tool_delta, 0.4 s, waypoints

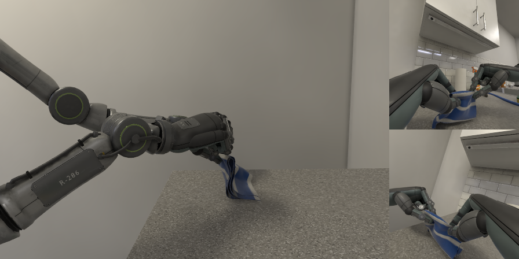R 48 210 727, 45 74 50, 78 -60 19, 0, tips 17 45 149, 20 62 150, 8 54 74, -12 51 66, -26 50 60. L 54 216 808, 21 45 -87, -72 67 18, 0, tips 18 -45 149, 20 -62 150, 7 -53 75, -12 -51 67, -26 -50 61. Camera 309, -1 20 98, 100 5 0

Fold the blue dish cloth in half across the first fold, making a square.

R503459509505509499500t503529488i504473489m500500500r500500500l500500500 L503540508495498505501t503473489i505525488m500500500r500500500l501501500
